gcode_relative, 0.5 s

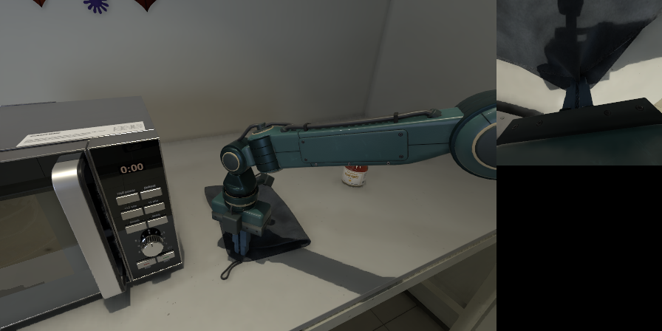R 451 334 15, 0 0 -100, -77 -64 0, 4. Camera 104 464 406, 82 -35 -46, -39 -92 0

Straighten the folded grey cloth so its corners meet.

G91 G1 X-3.3 Y-0.5 Z2.3 A0.0 B0.0 C0.0 S4.9
